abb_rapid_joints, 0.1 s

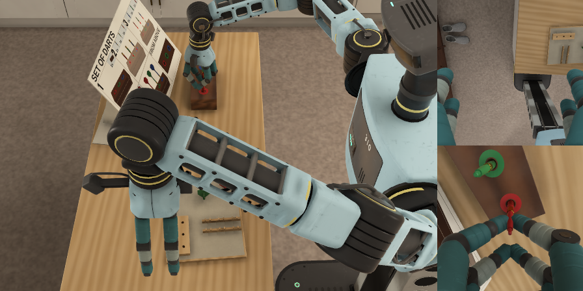R joints 83 79 -95 87 -87 76 32, 457 -468 106, 3 7 -100, -91 41 0, 0, tips 18 -7 130, 19 8 131, -19 5 130, -19 -5 130. L joints 144 23 -129 47 -47 115 -74, 501 269 525, 0 0 -100, 0 -100 0, 112, tips 19 66 131, 19 -66 131, -19 -66 131, -19 66 131. Torso joints 731. Base. Camera 423 666 1194, -1 -63 -78, -100 3 -1
T_ROB_R: MoveAbsJ [83.2,79.0,-94.8,87.2,-87.0,76.0,31.9], vmax, fine, tool0;
T_ROB_R: g_MoveTo 0.0;
T_ROB_R: Set_thumb [18.0,-7.2,130.3];
T_ROB_R: Set_index [18.6,7.8,130.9];
T_ROB_R: Set_middle [-18.6,5.0,130.3];
T_ROB_R: Set_ring [-18.6,-4.6,130.3];
T_ROB_L: MoveAbsJ [144.0,23.2,-128.5,46.7,-46.6,115.2,-73.7], vmax, fine, tool0;
T_ROB_L: g_MoveTo 111.7;
T_ROB_L: Set_thumb [18.6,66.1,131.0];
T_ROB_L: Set_index [18.6,-66.1,131.0];
T_ROB_L: Set_middle [-18.6,-66.1,131.0];
T_ROB_L: Set_ring [-18.6,66.1,131.0];
Set_torso [731.2];
Set_base [0.0,0.0,0.0];

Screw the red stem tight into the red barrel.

T_ROB_R: MoveAbsJ [82.1,78.9,-94.3,86.8,-88.1,73.8,53.2], vmax, fine, tool0;
T_ROB_R: Set_thumb [18.5,14.5,118.1];
T_ROB_R: Set_index [18.6,-25.2,108.6];
T_ROB_R: Set_middle [-18.6,-25.3,108.5];
T_ROB_R: Set_ring [-18.6,25.6,108.5];
T_ROB_L: MoveAbsJ [143.8,22.8,-128.5,46.1,-46.6,115.3,-73.9], vmax, fine, tool0;
Set_base [-0.1,0.0,0.0];
